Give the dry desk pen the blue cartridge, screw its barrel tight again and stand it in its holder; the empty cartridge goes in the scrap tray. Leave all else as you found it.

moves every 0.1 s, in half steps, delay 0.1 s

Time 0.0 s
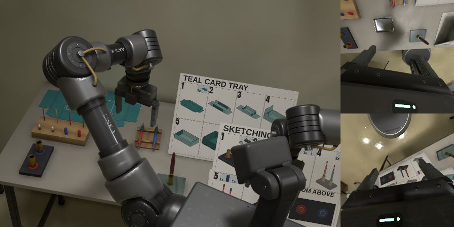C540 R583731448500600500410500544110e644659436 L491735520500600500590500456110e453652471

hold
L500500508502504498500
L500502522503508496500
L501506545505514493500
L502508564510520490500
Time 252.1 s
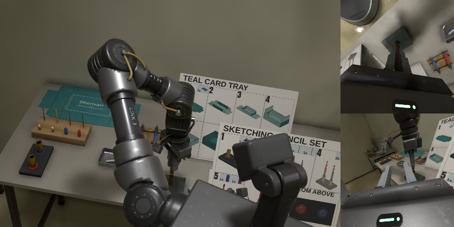C540 R537755474428500570570501572034e648781423 L524777510501600500445500584013e475670499

hold
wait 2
L502500500500500500527
hold
hold
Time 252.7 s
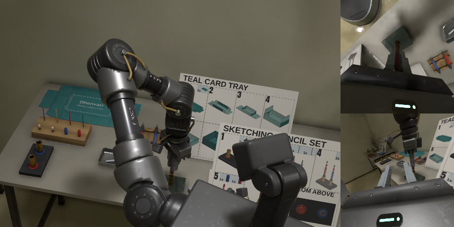C540 R537755474428500570570501572034e648781423 L524777510501600500445500584027e475670499

hold
hold
hold
L500492498
L500480498
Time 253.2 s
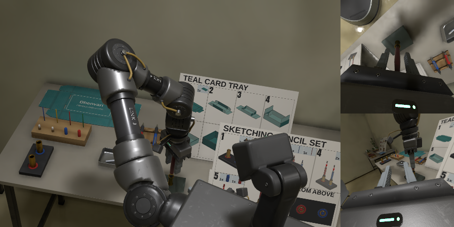C540 R537755474428500570570501572034e648781423 L524776510501600500445500584040e475670499

L500460500
L500442500
L500428500
L498424498
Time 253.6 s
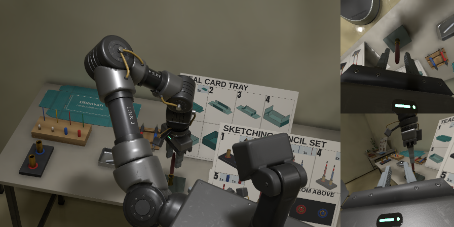C540 R537755474428500570570501572034e648781423 L524766510501600500445500584040e473663494

L499426496500500500540
L497426495500500500540
L490434488500500500540
L477444473500500500540
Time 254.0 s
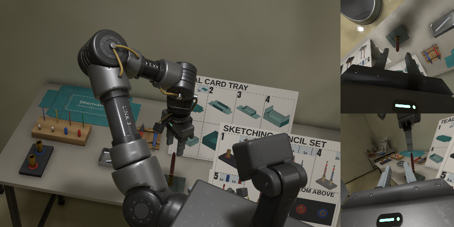C540 R537755474428500570570501572034e648781423 L522750508501600501445500584067e469655486

L463454458500500502540e453486460
L458460453500500502536
L458460453
L462460454
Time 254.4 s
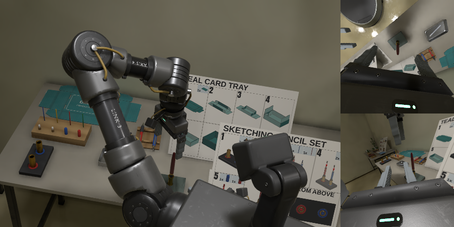C540 R537755474428500570570501572034e648781423 L514742499501600501445500584110e459653478

L466462457498500500500
L472470466
L480480478
hold
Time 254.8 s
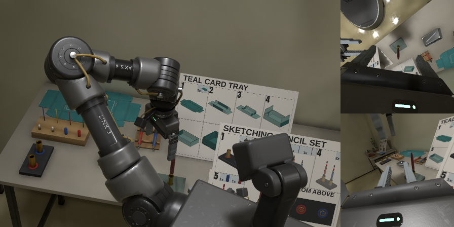C540 R537755474428500570570501572034e648781423 L509737493501600501445500584110e451652470

L498498498
hold
hold
hold
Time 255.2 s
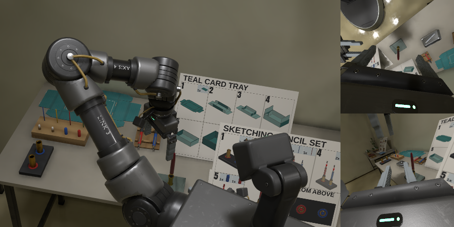C540 R537755474428500570570501572034e648781423 L509737493501600500445500584110e451652470

hold
hold
hold
hold
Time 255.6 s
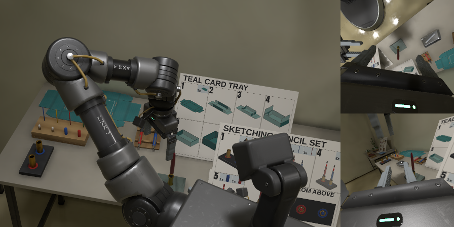C540 R537755474428500570570501572034e648781423 L509737493501600500445500584110e451652470

hold
hold
hold
hold
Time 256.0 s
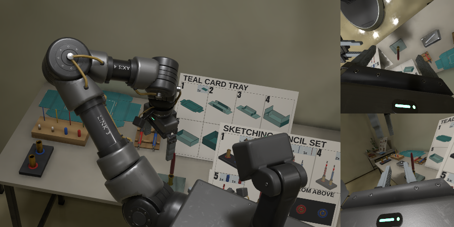C540 R537755474428500570570501572034e648781423 L509737493501600500445500584110e451652470

done
